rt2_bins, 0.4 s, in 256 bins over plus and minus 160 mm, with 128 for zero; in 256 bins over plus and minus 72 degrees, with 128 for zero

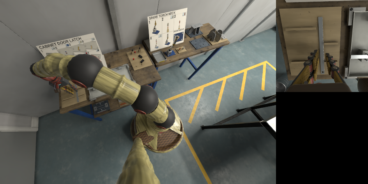R 543 509 57, -1 0 -100, -8 -100 0, 21. Base. Camera 30 172 754, 35 -18 -92, -44 -90 1

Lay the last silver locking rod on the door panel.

0 128 128 111 128 127 128 214 128 128 128
